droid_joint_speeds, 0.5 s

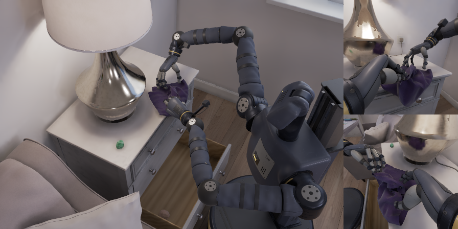R joints 30 120 -58 83 -9 73 128, 319 -557 785, -12 54 -83, 97 22 0, 64, tips 8 8 124, 21 87 125, 4 87 126, -13 113 120, -27 62 109. L joints 84 -21 -92 81 20 -27 108, 334 -432 796, -24 -76 -61, -66 58 -47, 0, tips 13 -42 126, 25 -47 125, 6 -52 128, -12 -74 122, -22 -42 51. Torso joints 392. Camera 692 661 2007, -19 -63 -75, -96 28 1

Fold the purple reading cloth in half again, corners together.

[-0.04, 0.02, 0.11, -0.09, 0.00, 0.10, 0.06, 0.33, 0.000, 0.000, 0.000, 0.000, 0.000, 0.000, 0.000, 0.000, 0.000, 0.000, 0.000, 0.000, 0.000, 0.000, 0.000, 0.00, 0.00, 0.00, 0.00, 0.00, 0.00, 0.00, 1.00, 0.000, 0.000, 0.000, 0.000, 0.000, 0.000, 0.000, 0.000, 0.000, 0.000, 0.000, 0.000, 0.000, 0.000, 0.000, 0.000]
